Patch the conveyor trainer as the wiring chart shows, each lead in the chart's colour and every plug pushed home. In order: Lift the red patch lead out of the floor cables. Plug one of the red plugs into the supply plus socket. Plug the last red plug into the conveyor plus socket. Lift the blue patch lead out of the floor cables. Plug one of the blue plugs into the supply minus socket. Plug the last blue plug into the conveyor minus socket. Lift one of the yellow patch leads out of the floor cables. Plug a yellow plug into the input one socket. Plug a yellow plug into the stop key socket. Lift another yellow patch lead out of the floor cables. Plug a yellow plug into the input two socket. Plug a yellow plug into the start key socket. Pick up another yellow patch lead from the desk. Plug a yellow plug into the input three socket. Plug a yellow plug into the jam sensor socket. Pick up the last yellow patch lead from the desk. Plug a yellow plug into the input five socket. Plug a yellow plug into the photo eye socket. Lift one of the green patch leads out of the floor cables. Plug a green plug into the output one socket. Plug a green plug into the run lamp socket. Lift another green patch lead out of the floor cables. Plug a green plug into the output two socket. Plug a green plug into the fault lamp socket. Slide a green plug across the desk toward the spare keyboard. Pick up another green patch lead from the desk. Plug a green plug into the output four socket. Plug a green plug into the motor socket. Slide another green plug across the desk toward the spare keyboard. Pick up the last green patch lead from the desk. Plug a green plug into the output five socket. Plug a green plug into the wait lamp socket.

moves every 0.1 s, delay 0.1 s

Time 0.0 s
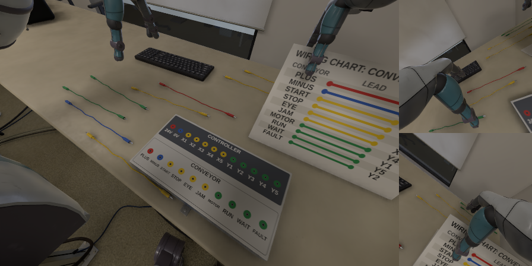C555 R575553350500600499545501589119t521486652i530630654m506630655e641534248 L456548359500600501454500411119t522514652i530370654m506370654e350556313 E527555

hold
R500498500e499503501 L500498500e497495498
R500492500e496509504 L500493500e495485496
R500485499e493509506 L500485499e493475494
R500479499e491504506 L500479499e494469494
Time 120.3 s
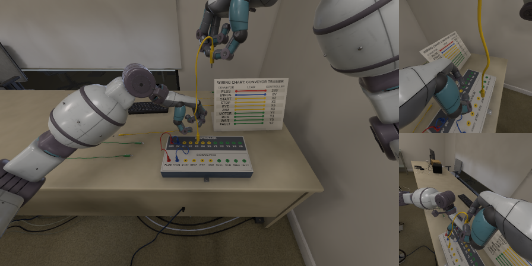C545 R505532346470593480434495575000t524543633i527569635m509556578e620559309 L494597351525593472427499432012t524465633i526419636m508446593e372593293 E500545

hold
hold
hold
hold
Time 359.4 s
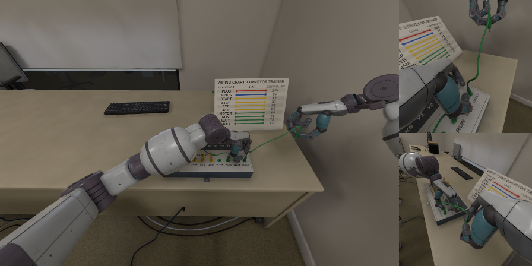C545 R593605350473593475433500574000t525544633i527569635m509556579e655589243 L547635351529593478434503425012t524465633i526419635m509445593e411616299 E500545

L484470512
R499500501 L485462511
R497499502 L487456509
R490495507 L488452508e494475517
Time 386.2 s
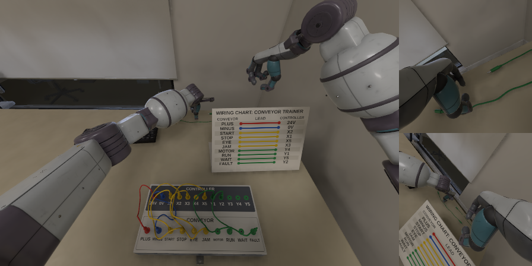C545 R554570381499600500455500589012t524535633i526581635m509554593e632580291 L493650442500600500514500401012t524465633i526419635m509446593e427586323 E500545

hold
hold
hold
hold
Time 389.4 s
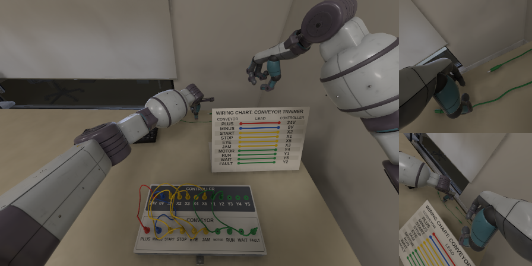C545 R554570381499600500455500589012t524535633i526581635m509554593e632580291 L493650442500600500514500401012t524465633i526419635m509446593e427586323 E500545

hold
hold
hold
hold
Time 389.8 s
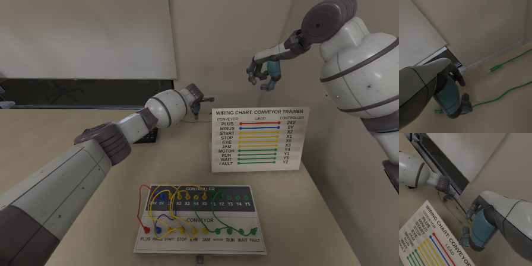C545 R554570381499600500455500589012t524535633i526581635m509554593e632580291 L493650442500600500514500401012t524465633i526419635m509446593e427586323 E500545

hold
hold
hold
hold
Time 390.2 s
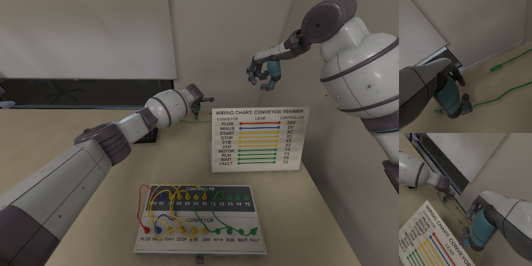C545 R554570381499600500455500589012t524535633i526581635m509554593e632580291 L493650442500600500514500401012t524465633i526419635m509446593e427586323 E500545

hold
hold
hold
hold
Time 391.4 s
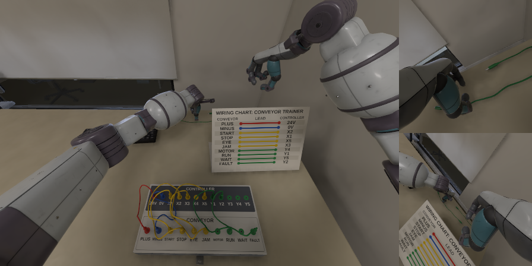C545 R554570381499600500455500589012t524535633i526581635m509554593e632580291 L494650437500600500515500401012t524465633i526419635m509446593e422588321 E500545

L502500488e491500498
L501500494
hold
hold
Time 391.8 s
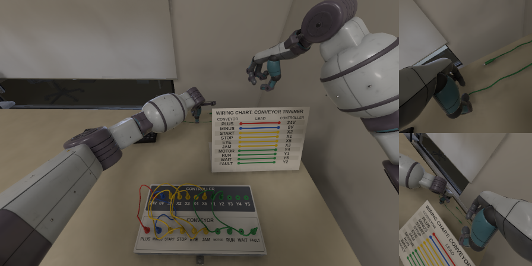C545 R554570381499600500455500589012t524535633i526581635m509554593e632580291 L494650432500600500515500401012t524465633i526419635m509446593e420588321 E500545

hold
hold
hold
hold
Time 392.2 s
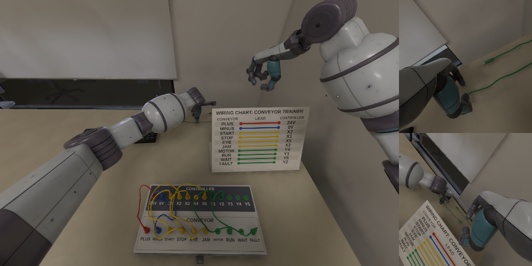C545 R554570381499600500455500589012t524535633i526581635m509554593e632580291 L494650432500600499515499401012t524465633i526419635m509446593e420588321 E500545

hold
hold
hold
hold
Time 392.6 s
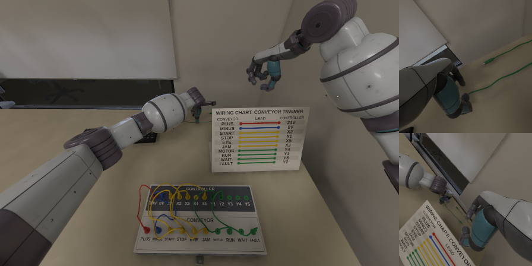C545 R554570381499600500455500589012t524535633i526581635m509554593e632580291 L494650432500600499515499401012t524465633i526419635m509446593e420588321 E500545

hold
hold
hold
hold
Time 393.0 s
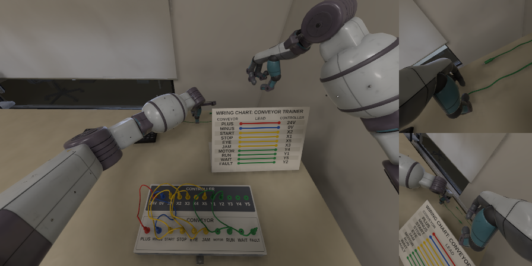C545 R554570381499600500455500589012t524535633i526581635m509554593e632580291 L494650432500600499515499401012t524465633i526419635m509446593e420588321 E500545

hold
hold
hold
hold
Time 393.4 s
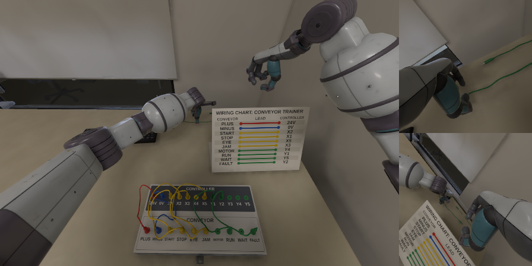C545 R554570381499600500455500589012t524535633i526581635m509554593e632580291 L494650432500600499515499401012t524465633i526419635m509446593e420588321 E500545

hold
hold
L500502500
L500504500
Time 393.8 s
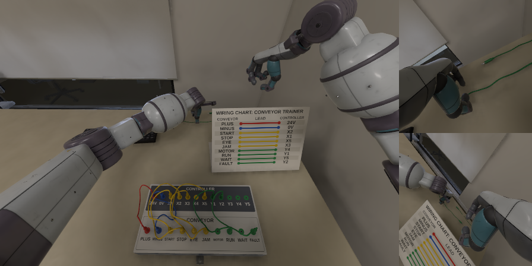C545 R554570381499600500455500589012t524535633i526581635m509554593e632580291 L494650432500600499515499401012t524465633i526419635m509446593e420588321 E500545

L500506500
L500506500
L500506500501500500500
L500506500
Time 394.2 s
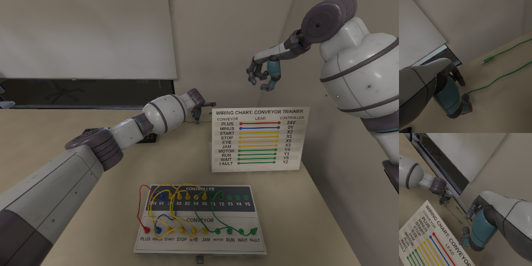C545 R554570381499600500455500589012t524535633i526581635m509554593e632580291 L494652432500600499515499401012t524465633i526419635m509446593e420589320 E500545

L500506500
L501506500
L501506500
L500505500
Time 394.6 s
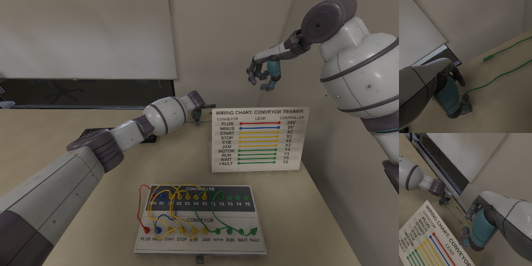C545 R554570381499600500455500589012t524535633i526581635m509554593e632580291 L495655432500600500515500401012t524465633i526419635m509446593e421591320 E500545

L500504500
L500504500
L500505500
L499505500
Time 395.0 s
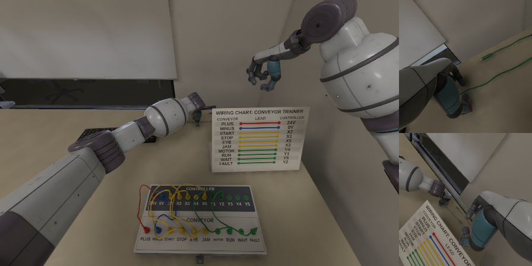C545 R554570381499600500455500589012t524535633i526581635m509554593e632580291 L495657432500600500515500401012t524465633i526419635m509446593e421591320 E500545

L499506500
L500500500
Li499499502
hold
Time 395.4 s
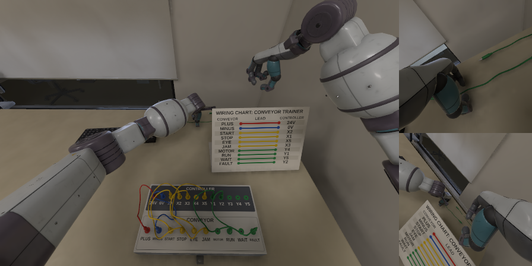C545 R554570381499600500455500589012t524535633i526581635m509554593e632580291 L495657433500600500515500401012t524465633i526419635m509446593e421592320 E500545

hold
hold
hold
L499501500t500497500i500503500
Lt500495500i501505500
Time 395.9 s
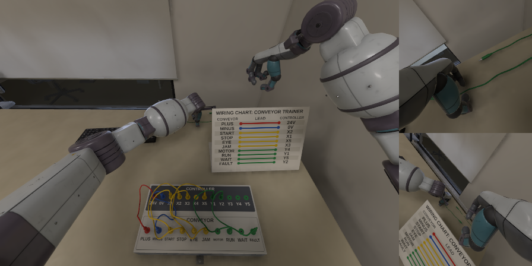C545 R554570381499600500455500589012t524535633i526581635m509554593e632580291 L495657433500600500515500401012t524465633i526420635m509446593e421591320 E500545

hold
Li501505500
Li500504500
Lt500498500i500504500
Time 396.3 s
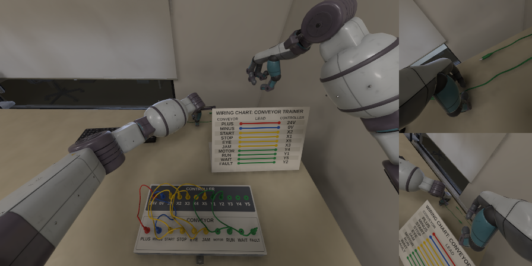C545 R554570381499600500455500589012t524535633i526581635m509554593e632580291 L494657433500600500515500401003t524460633i527427635m509446593e421591319 E500545

Lt500497500i500504500
Lt500496500i501504501
Lt500496500i501504501
Lt500496500i501504500
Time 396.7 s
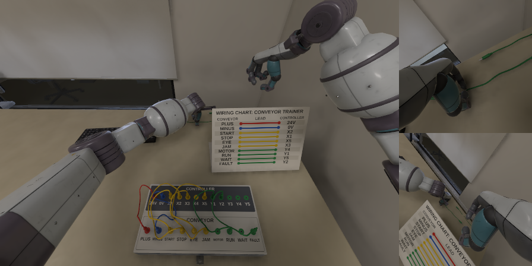C545 R554570381499600500455500589012t524535633i526581635m509554593e632580291 L495657433500600500515500401000t524456633i528432635m509446593e421591319 E500545

Lt500496500i500503500
L500501500t500496500
L500501500t500496500
Lt500496500
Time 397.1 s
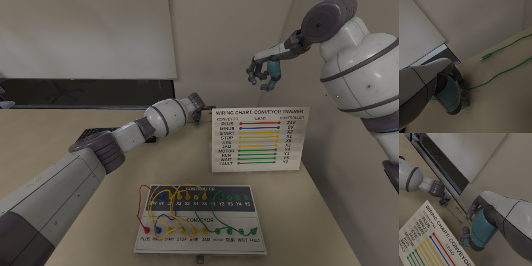C545 R554570381499600500455500589012t524535633i526581635m509554593e632580291 L495657433500600500515500401000t524452633i528434635m509446593e421592319 E500545

Lt500499499i500502500
Lt500497498i500504499m500500496
Li501505498
Lm500500496
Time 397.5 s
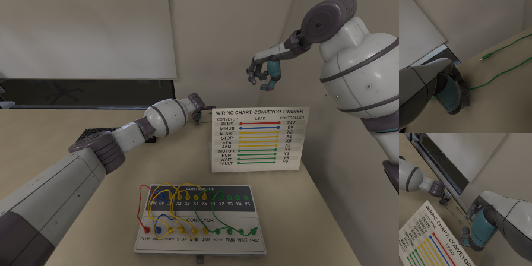C545 R554570381499600500455500589012t524535633i526581635m509554593e632580291 L495657433500600500515500401000t524452634i528435635m509446590e421591319 E500545

Lm500500496
Lt500496498m500500496
Lm500500496
Lm500500496
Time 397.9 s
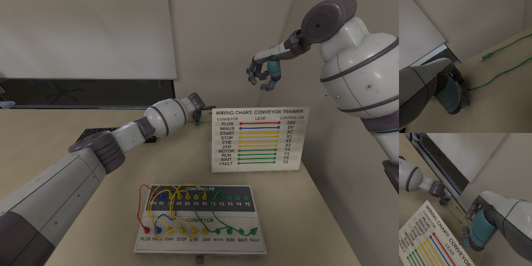C545 R554570381499600500455500589012t524535633i526581635m509554593e632580291 L494657433500600500515500401000t524452634i528435635m509445585e421592319 E500545

Lm500500496
Lm500500496
Lm500499497
Lm500499498
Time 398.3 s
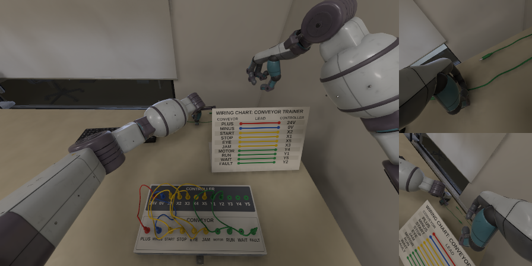C545 R554570381499600500455500589012t524535633i526581635m509554593e632580291 L494657433500600500515500401000t524452634i528435635m509445580e421592319 E500545

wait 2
L500500500
L500497500500501501500
L500493500
L500487500500501500500
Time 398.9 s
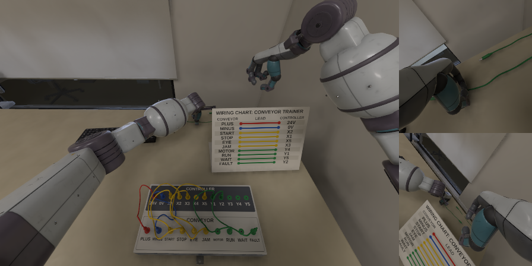C545 R554570381499600500455500589012t524535633i526581635m509554593e632580291 L494656432499600500514500401000t524452634i528435635m509444579e421591319 E500545

L500481500500502499500
L500474501500503500500
L501468501500504500500
L501462500500504500500e491482506
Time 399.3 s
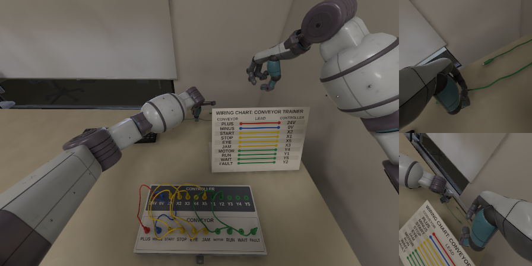C545 R554570381499600500455500589012t524535633i526581635m509554593e632580291 L495647433500600501511501401000t524452634i528435635m509444579e419589320 E500545

L500457500499505500500e489479506
L500451501499506500500e489477506
L500448500499507500500e490477506
L500444501500508500500e491475506
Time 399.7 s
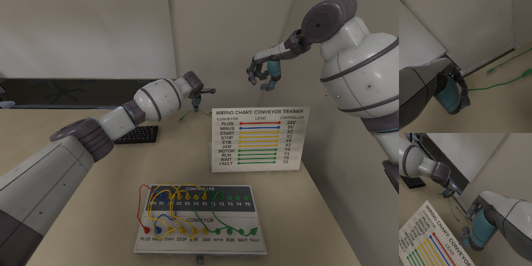C545 R554570381499600500455500589012t524535633i526581635m509554593e632580291 L495626432499600500502501400000t524452634i528435635m509444579e414578323 E500545

L500443501500508500500e492474506
L500444499499508499500e493474506
L500446496499508500500e493475505
L499447493499508500500e492476503
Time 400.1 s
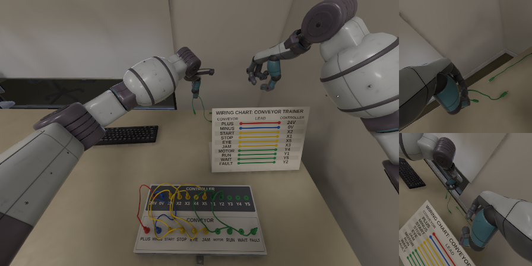C545 R554570381499600500455500589012t524535633i526581635m509554593e632580291 L495606432500600500491500400000t524452634i528435635m509444579e411570325 E500545

L499450488500508500500e489479501
L498454482500508500500e486481499
L498457477499508500500e485484498
L497460472499508499500e482486496
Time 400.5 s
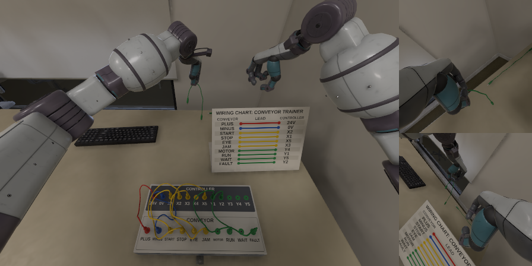C545 R554570382499600500455500589012t524535633i526581635m509554593e632581291 L494586426499600501480501402000t524452634i528435635m509444579e406562325 E500545

L498464466499508499500e479488494
L497466461499508500500
L496469455499508500500
R499500499 L496470453499508500500
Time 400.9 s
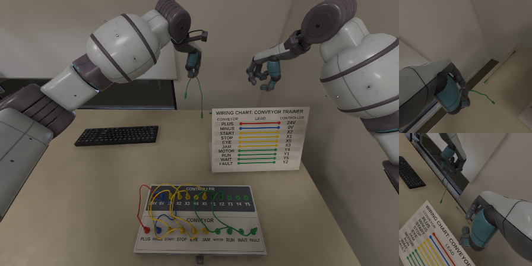C545 R554570381499600500455500589012t524535633i526581635m509554593e632580291 L493571411499600501469501405000t524452634i528435635m509444579e398557323 E500545

R495502498500500501500 L496472451499508500500
R489505495499499502500 L497472451498508500500e480490491
R482510492498499503500 L496472451498508500500e480488491
R473514488497498504500 L496472452498508500500e481487491
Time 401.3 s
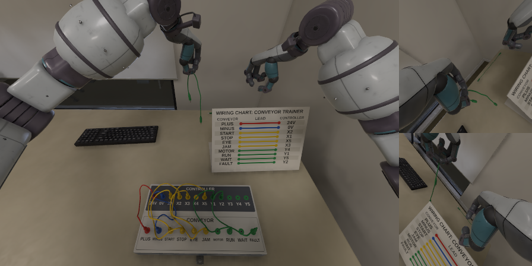C545 R551571380497600499454499589012t524535633i526581635m509554593e631582291 L491559391499600502458501409000t524452634i528435635m509444579e388554319 E500545

R465519484496497506500 L496472452498508500500
R459521481495497508500 L497472454499507500500
R456523479495497508500 L497476458499507500500
R455524479495497508500 L497479463498506500500
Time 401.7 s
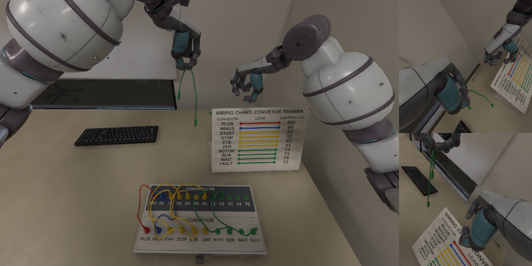C545 R536579373488599493451500587012t524535633i526581635m509554593e627588291 L489547371499600502448501414000t524452634i528435635m509444579e381549315 E500545

R454524479495497508500 L497482469498505500500
R455524480495497509500 L498485474498504500500
R456523480495497509500 L499488480499503500500
R460521481495497508500 L500491485499503500500
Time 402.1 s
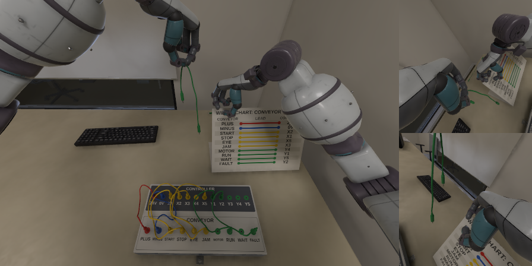C545 R514590363476596485447500585012t524535633i526581635m509554593e617601291 L488540358499600501442501419000t524452634i528435635m509444579e377546313 E500545

R467518484496498506500 L500495490
R475514488497498505500 L499497495
R483509493 L500499498
R491505496499499502500
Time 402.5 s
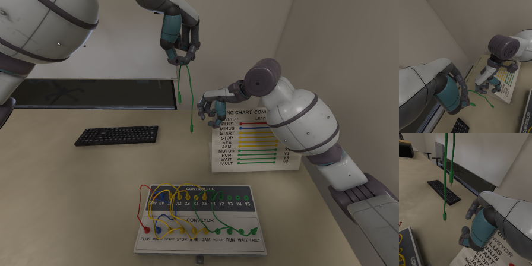C545 R503595358470593480445500583012t524535633i526581635m509554593e613607290 L487538355499600501441500419000t524452634i528435635m509444579e377545313 E500545

hold
R500500500
R500500500
hold
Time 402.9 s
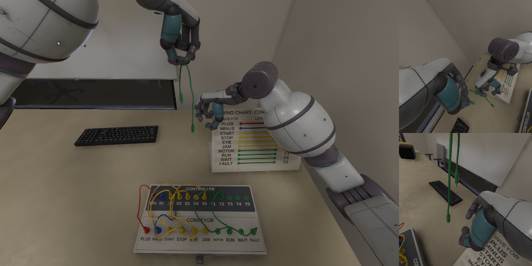C545 R502596357469593479444500583012t524535633i526581635m509554593e611608290 L488538355499600500441500419000t524452634i528435635m509444579e377545313 E500545

hold
hold
hold
hold
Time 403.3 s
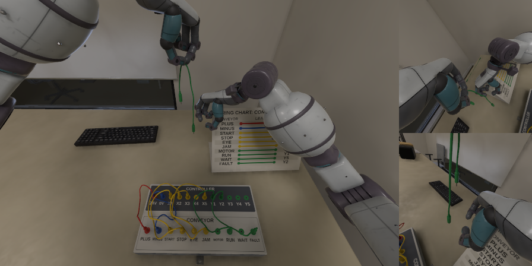C545 R502596357469593479444500583012t524535633i526581635m509554593e611608290 L488538355499600500441500419000t524452634i528435635m509444579e377545313 E500545

B499500500
B497500500
B495501500
B493501500
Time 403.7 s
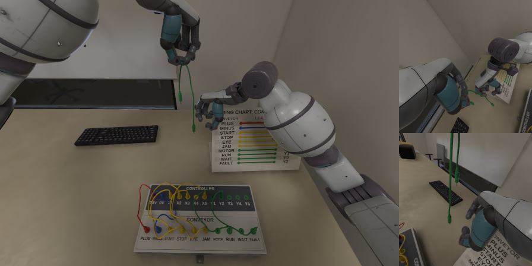C545 R502596357469593479444500583012t524535633i526581635m509554593e612608290 L488538355499600500441500419000t524452634i528435635m509444579e377545313 E500545

B491501500
B490501500
B490501500
B490501500
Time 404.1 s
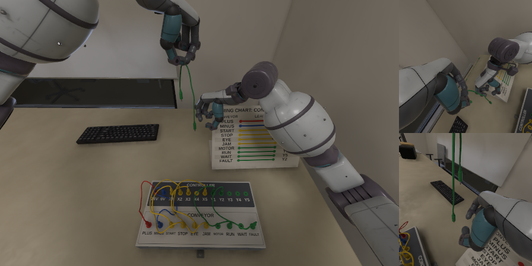C545 R502596357469593479444500583012t524535633i526581635m509554593e611608290 L488538355499600500441500419000t524452634i528435635m509444579e377545313 E500545

B490501500
B491501500
B492501500
B493501500
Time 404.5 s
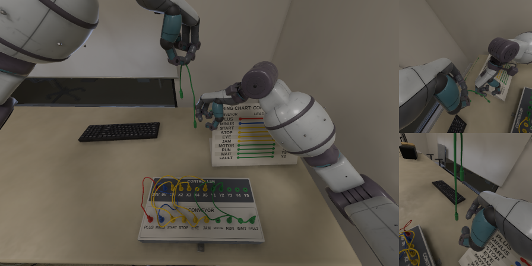C545 R502596357469593479444500583012t524535633i526581635m509554593e612608290 L488538355499600500441500419000t524452634i528435635m509444579e377545313 E500545

B494501500
B496501500
hold
hold
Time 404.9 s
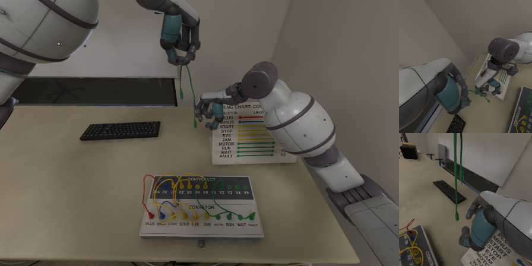C545 R502596357469593479444500583012t524535633i526581635m509554593e612608290 L488538355499600500441500419000t524452634i528435635m509444579e377545313 E500545

hold
B499500500
hold
B498500500
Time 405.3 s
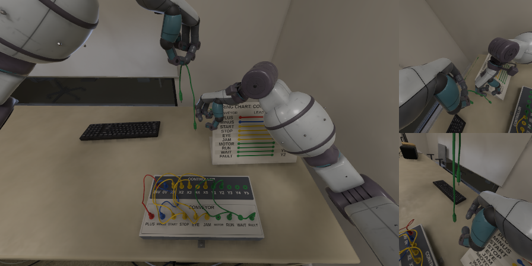C545 R502596357469593479444500583012t524535633i526581635m509554593e611608290 L488538355499600500441500419000t524452634i528435635m509444579e377545313 E500545

B498500500
B497500500
B497500500
B497500500
